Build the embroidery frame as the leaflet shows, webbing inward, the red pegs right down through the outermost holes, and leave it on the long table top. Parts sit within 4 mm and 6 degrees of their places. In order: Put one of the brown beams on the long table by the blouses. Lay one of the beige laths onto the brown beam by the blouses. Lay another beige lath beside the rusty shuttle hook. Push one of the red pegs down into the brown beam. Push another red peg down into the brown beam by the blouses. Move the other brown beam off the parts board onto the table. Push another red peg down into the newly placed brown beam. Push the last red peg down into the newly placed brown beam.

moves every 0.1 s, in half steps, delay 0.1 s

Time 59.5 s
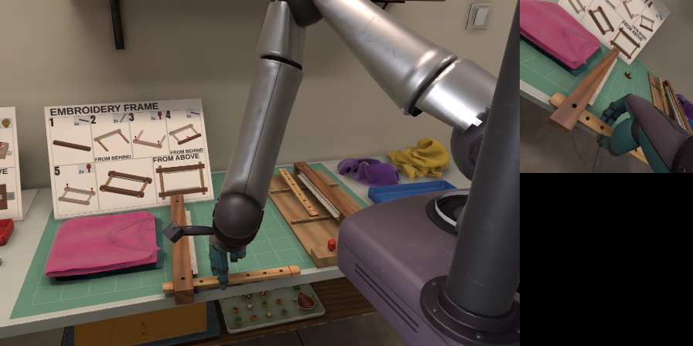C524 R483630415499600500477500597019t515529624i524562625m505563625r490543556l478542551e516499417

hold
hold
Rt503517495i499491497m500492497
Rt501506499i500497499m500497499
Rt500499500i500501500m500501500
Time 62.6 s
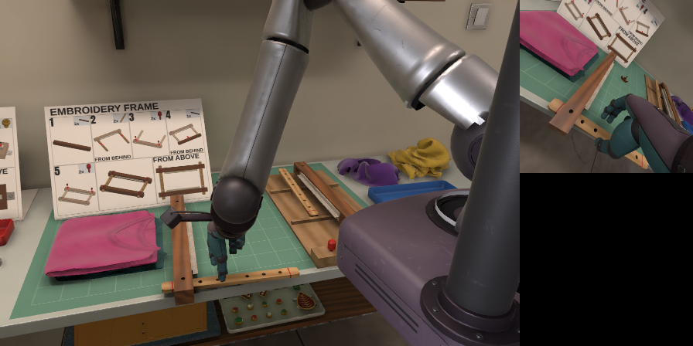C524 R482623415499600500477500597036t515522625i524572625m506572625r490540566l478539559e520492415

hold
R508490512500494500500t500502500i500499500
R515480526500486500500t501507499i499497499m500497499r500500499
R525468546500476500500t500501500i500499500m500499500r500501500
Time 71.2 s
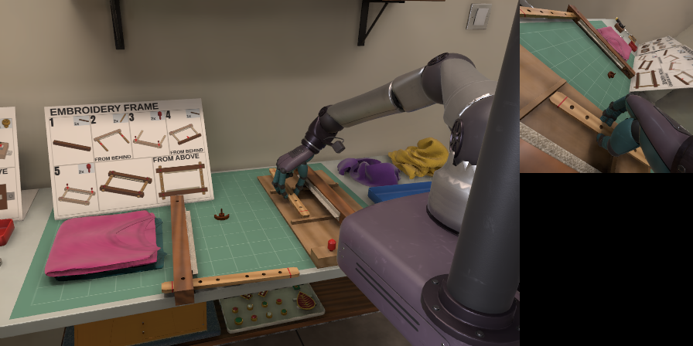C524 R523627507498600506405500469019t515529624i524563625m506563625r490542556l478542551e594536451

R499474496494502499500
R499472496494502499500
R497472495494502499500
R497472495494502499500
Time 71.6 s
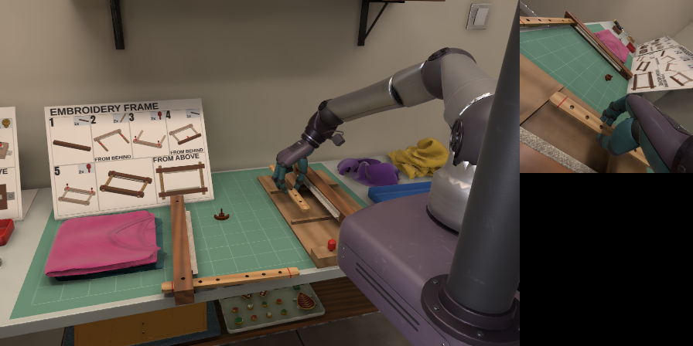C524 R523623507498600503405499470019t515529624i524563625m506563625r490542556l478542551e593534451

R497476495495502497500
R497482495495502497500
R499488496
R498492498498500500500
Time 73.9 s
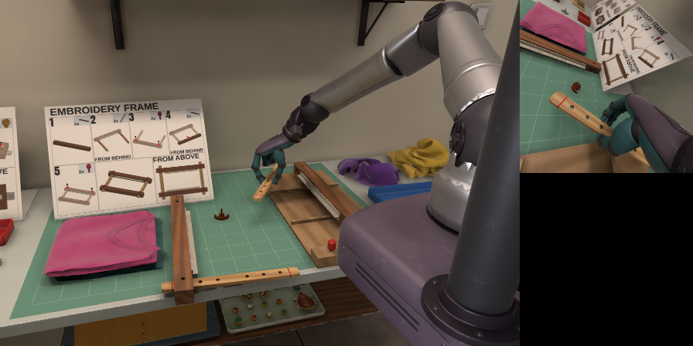C524 R507615502500600499405500531019t515529624i524563625m506563625r490542556l478542551e586512448

R463498492500546498500
R461498492500544498500
R463498492500544500500t503522493r500501500
R464496497500544500500
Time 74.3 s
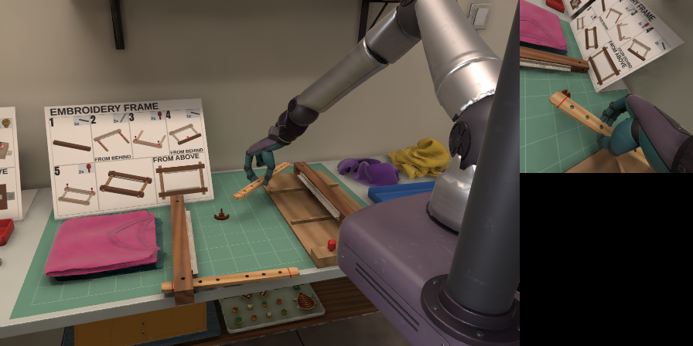C524 R501616501500600498415501553019t515529624i524563625m506563625r490542556l478542551e573504445

R466498497500544500500
R466498497500544498500
R464498497502544498500
R464498495502546498500
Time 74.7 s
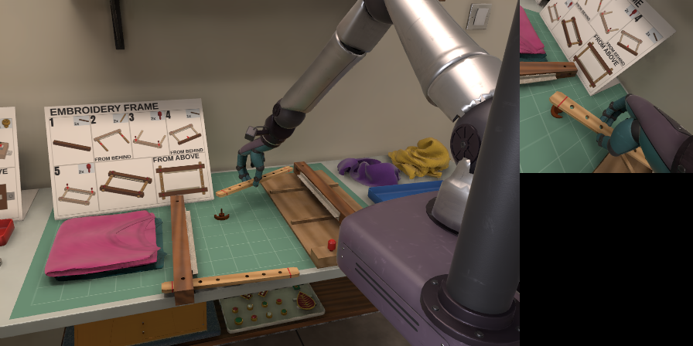C524 R495616500500600497431502572019t515529624i524563625m506563625r490543556l478542551e556498440

R465498493502546498500
R467498493500546498500
R467500493500544498500
R466506495500542498500
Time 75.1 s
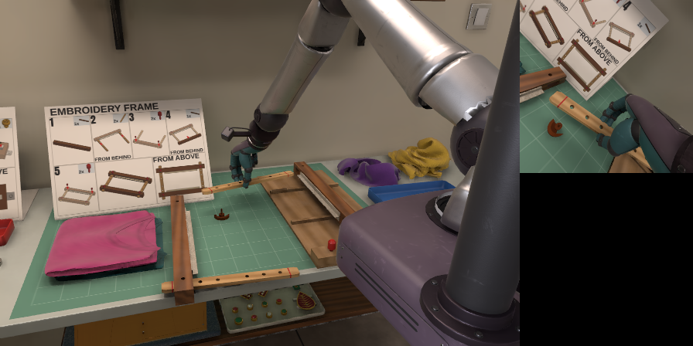C524 R489616500500600498451502587019t515529624i524563625m506563625r490543556l478542551e534496429

R468518495502536500500
R470528496502528500500
R476534497500520500500
R482534498500512498500
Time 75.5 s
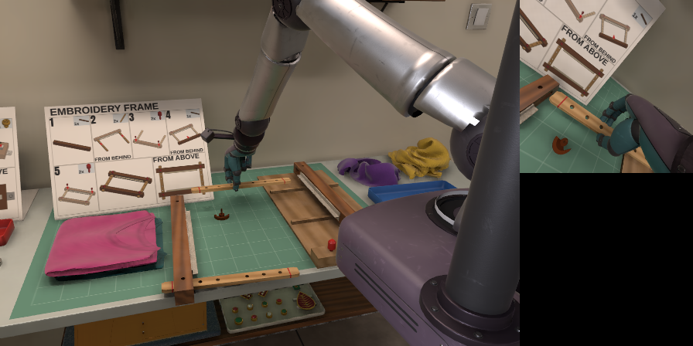C524 R483618499499600498471502596019t515529624i524563625m506563625r490543556l478542551e516501418

R488524498
hold
R500504498
hold
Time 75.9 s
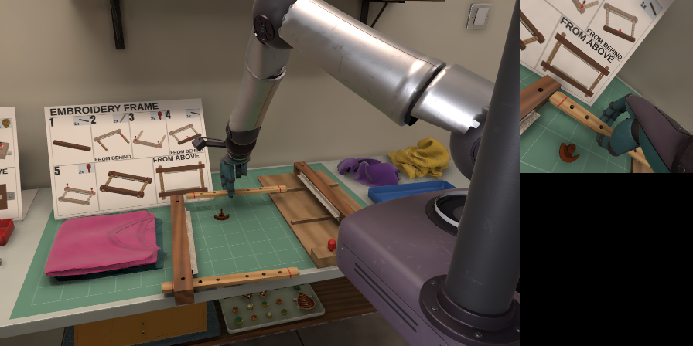C524 R481623499500600498476502597019t515529624i524563625m506563625r490543556l478542551e510507415

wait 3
R504498501500502500500
hold
hold
R504498499
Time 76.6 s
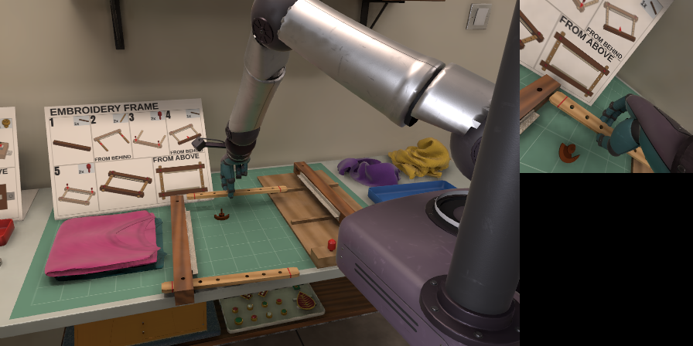C524 R481623499500600498477502597019t515529624i524563625m506563625r490543556l478542551e510508415

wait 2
R502502498
R502506498
R502510498
R502514498
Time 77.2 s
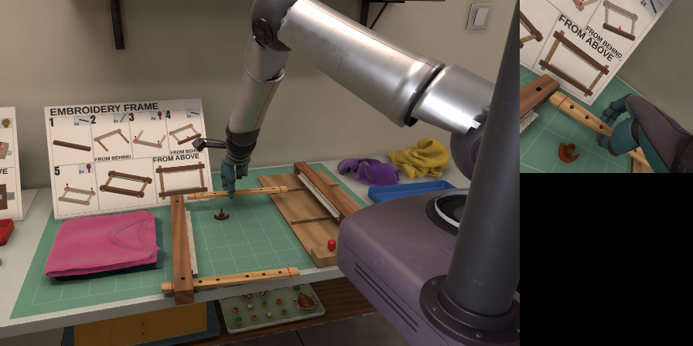C524 R481624499500600498477502597019t515529624i524563625m506563625r490543556l478542551e510508415

R502516498
R502518498
R500518498
R500518498
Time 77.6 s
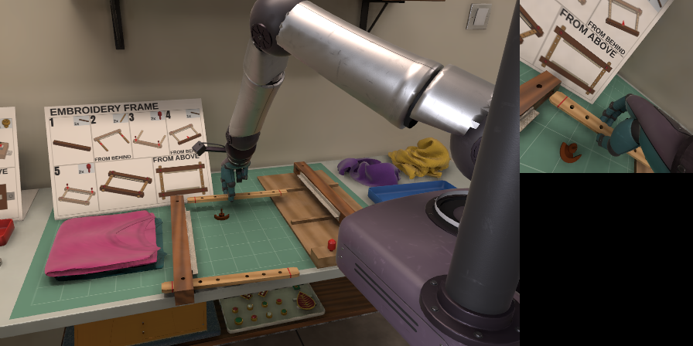C524 R481626499500600498477502597019t515529624i524563625m506563625r490543556l478542551e509510416

R500516498
R502512498
hold
hold
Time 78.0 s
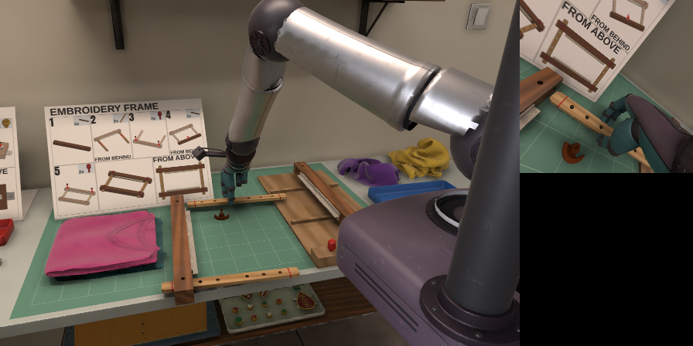C524 R481629499500600498477502597019t515529624i524563625m506563625r490543556l478542551e509512416

hold
R500500500
hold
R498500500500498502500
R496500497
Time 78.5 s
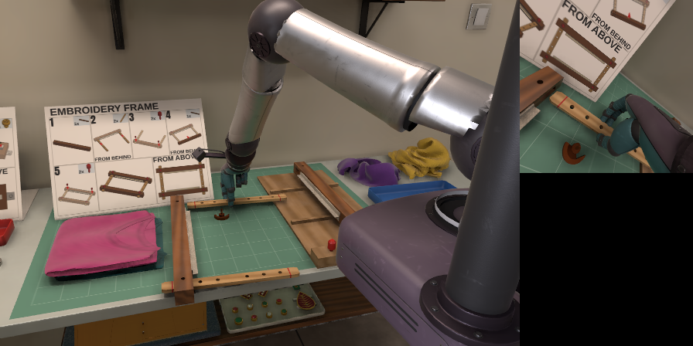C524 R481630499500600498477502597019t515529624i524563625m506563625r490543556l478542551e508513417

R496500497
R496498497
R495500497502500500500
R495500497
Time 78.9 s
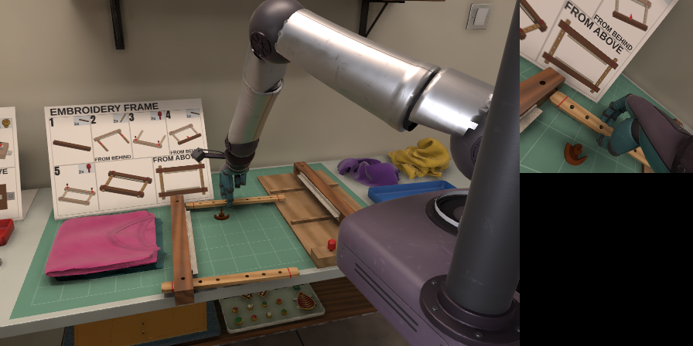C524 R480630499499600498476502597019t515529624i524563625m506563625r490543556l478542551e509513417

R496500497502498500500
hold
R500498498
hold
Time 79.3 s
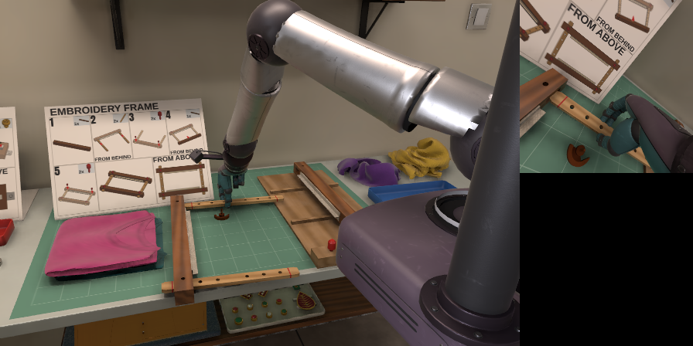C524 R479631499499600499475501597019t515529624i524563625m506563625r490543556l478542551e508513416

hold
R500498500
R498498500
R496498499
R493498496
R491498496
